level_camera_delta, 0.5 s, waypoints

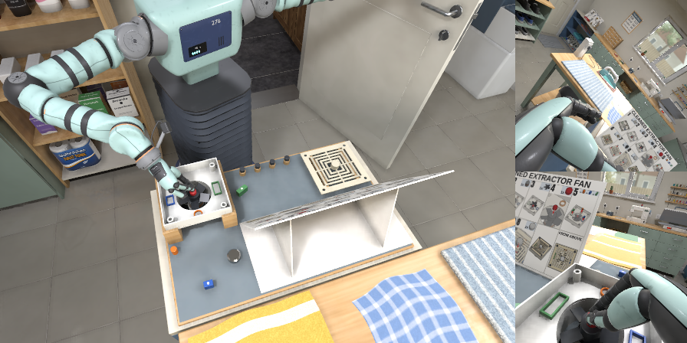R -178 666 441, 54 83 15, 31 -3 -95, 0, tips 13 32 105, 14 41 105, 5 37 62. L 377 352 899, -60 10 -80, -76 -40 52, 81, tips 13 10 103, 18 -89 104, 3 -89 105. Base. Camera 1630, 0 80 60, 100 1 0

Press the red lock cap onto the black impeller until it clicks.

R500496500500500501500t501515495i502490496m501500496 L501500499500500500500 B500500500
